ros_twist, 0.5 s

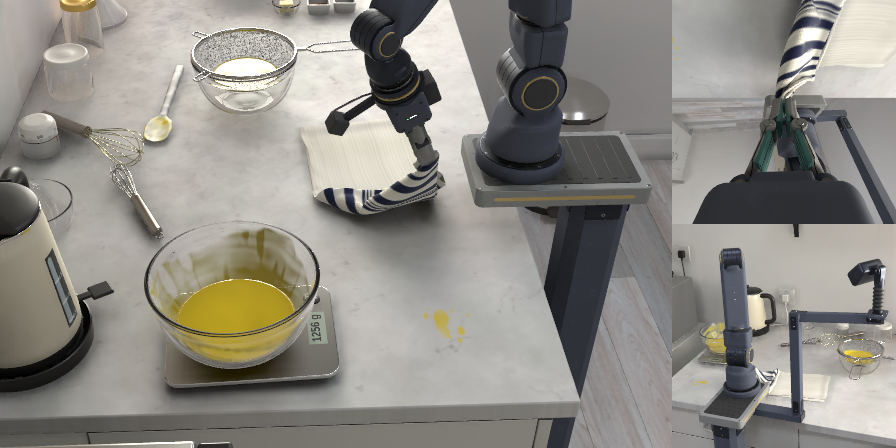R 268 72 160, -34 -25 -91, 26 -95 17, 3. Camera 441 1156 879, -4 -79 -62, -100 4 0

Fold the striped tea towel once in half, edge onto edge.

twist: {linear: {x: -0.004, y: 0.147, z: -0.152}, angular: {x: -0.16, y: 0.03, z: 0.59}}
gripper: {position: 0.000}
